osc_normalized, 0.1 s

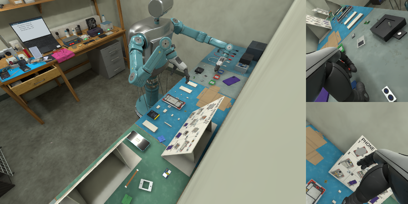R 488 -289 299, 0 0 -100, 100 0 0, 96, tips 15 -12 123, 21 106 124, 4 106 125. L 552 359 20, 0 0 -100, -1 100 0, 17, tips 17 -24 107, 17 -69 108, 6 -43 74. Base. Camera 825 -937 846, -45 51 -73, 77 64 -2

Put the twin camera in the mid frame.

[0.000, 0.000, 0.000, 0.000, 0.000, 0.000, -1.00, 0.000, 0.000, 0.000, 0.000, 0.000, 0.000, 0.000, 0.000, 0.000, -0.004, 0.008, 0.016, 0.000, 0.000, 0.042, 0.67, 0.003, -0.012, -0.003, 0.004, 0.013, 0.000, 0.000, 0.000, 0.000, 0.000, 0.000, 0.000]
